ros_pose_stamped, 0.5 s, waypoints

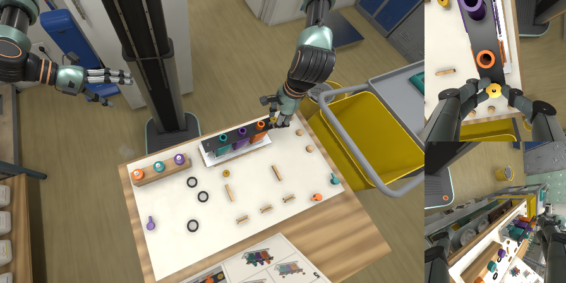R 188 -76 196, -3 76 -65, 1 65 76, 126, tips 0 -75 146, 12 74 147, -12 74 147. L 322 406 148, 0 0 -100, -100 3 0, 16, tips 0 17 145, 12 -15 147, -12 -17 147. Base. Camera 590 126 692, -37 11 -92, 17 98 5
right_pose: {position: {x: 0.1880, y: -0.0758, z: 0.1958}, orientation: {x: 0.002, y: -0.909, z: -0.416, w: 0.017}}
right_gripper: {position: 0.1261}
right_thumb: {thumb_x: 0.0000, thumb_y: -0.0749, thumb_z: 0.1456}
right_index: {index_x: 0.0115, index_y: 0.0737, index_z: 0.1467}
right_middle: {middle_x: -0.0115, middle_y: 0.0737, middle_z: 0.1467}
left_pose: {position: {x: 0.3218, y: 0.4064, z: 0.1478}, orientation: {x: -0.695, y: 0.719, z: -0.001, w: 0.001}}
left_gripper: {position: 0.0158}
left_thumb: {thumb_x: 0.0000, thumb_y: 0.0171, thumb_z: 0.1452}
left_index: {index_x: 0.0115, index_y: -0.0151, index_z: 0.1467}
left_middle: {middle_x: -0.0115, middle_y: -0.0165, middle_z: 0.1465}
base: {forward: 0.0000, left: 0.0000, turn_left: 0.000}

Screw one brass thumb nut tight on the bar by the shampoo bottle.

right_pose: {position: {x: 0.1877, y: -0.0758, z: 0.1958}, orientation: {x: 0.003, y: -0.909, z: -0.416, w: 0.017}}
right_index: {index_x: 0.0115, index_y: 0.0736, index_z: 0.1468}
right_middle: {middle_x: -0.0115, middle_y: 0.0736, middle_z: 0.1468}
left_pose: {position: {x: 0.3214, y: 0.4092, z: 0.1472}, orientation: {x: -0.207, y: 0.978, z: 0.000, w: 0.002}}
left_gripper: {position: 0.0010}
left_thumb: {thumb_x: 0.0000, thumb_y: 0.0045, thumb_z: 0.1402}
left_index: {index_x: 0.0115, index_y: -0.0058, index_z: 0.1435}
left_middle: {middle_x: -0.0115, middle_y: -0.0047, middle_z: 0.1428}
base: {forward: -0.0001, left: -0.0001, turn_left: 0.000}
